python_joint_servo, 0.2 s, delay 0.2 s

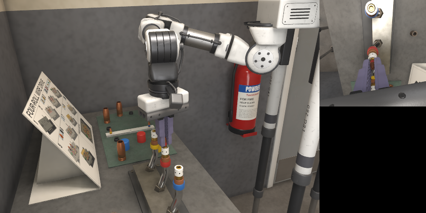R joints 12 104 -86 112 -75 89 -22, 557 321 180, 0 -1 -100, 84 54 -1, 8. Torso joints 658. Base. Camera 534 868 494, 5 -92 -38, -100 -5 -3
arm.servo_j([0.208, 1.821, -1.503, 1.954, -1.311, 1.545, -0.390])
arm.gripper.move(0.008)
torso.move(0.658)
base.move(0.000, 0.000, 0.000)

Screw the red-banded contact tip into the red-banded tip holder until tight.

arm.servo_j([0.212, 1.905, -1.560, 1.956, -1.255, 1.464, 0.479])
arm.gripper.move(0.005)
